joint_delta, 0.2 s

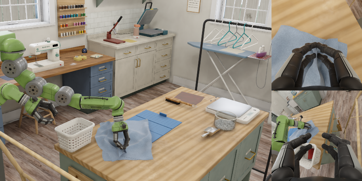R joints -51 -43 95 72 12 -80 158, 445 181 1177, 66 53 -53, 28 -83 -48, 28, tips 19 -22 146, 18 22 147, -18 22 147, -18 -22 147. L joints 35 46 18 28 51 -94 53, 671 492 955, 40 -18 -90, -47 -88 -3, 0, tips 18 4 146, 18 -5 147, -18 -7 148, -18 6 148. Torso joints 782. Camera 1706 -711 1924, -58 73 -36, 77 64 5

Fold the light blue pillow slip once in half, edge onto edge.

R500500500500500500500501t500500500i500500500m500500500r500500500 L501467531519509478514500t500469477i500546461m500547461r500454460
